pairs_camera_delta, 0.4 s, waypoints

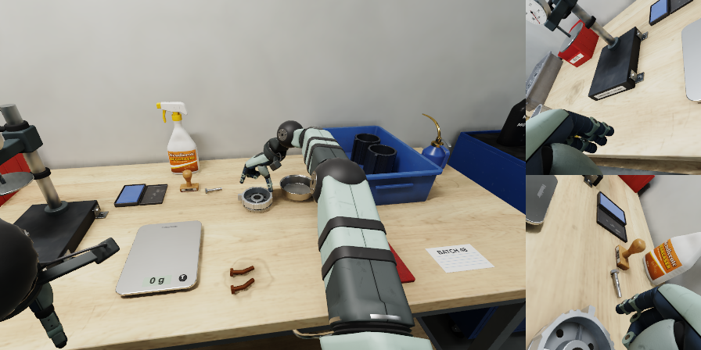R -21 30 806, 0 86 50, -89 -23 40, 60, tips 13 -10 103, 13 89 104, 5 37 63, -9 33 59. L -289 187 355, 0 86 50, 80 31 -52, 81, tips 13 10 103, 18 -89 104, 3 -89 105, -11 -90 102. Camera 513, 0 -86 -51

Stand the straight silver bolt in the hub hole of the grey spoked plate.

R: position x=-28 y=-1 z=+10 rotation rx=+3.4 ry=+5.6 rz=+4.8 grip=-21 thumb thumb_x=-1 thumb_y=+17 thumb_z=+1 index index_x=+0 index_y=-12 index_z=+2 middle middle_x=+0 middle_y=+0 middle_z=+0 ring ring_x=+0 ring_y=+0 ring_z=-4 | L: position x=+0 y=+0 z=+0 rotation rx=+0.1 ry=+0.0 rz=+0.0
